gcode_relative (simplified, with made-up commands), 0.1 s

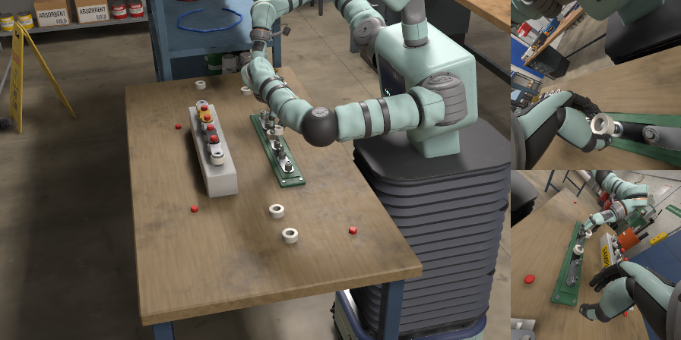R 423 -332 131, 0 0 -100, 47 88 0, 31, tips 13 18 104, 20 61 105, 5 61 105. L 432 -76 83, 12 12 -99, 69 70 17, 31, tips 13 -17 104, 20 -61 105, 6 -61 105. Base. Camera 771 1465 936, -15 -83 -53, -98 20 -4

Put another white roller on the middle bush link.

T1 G91 G1 X0.0 Y0.0 Z0.0 A0.0 B0.0 C0.0 S31.0
T2 G91 G1 X-0.8 Y-0.2 Z-2.6 A0.0 B0.0 C0.0 S16.0
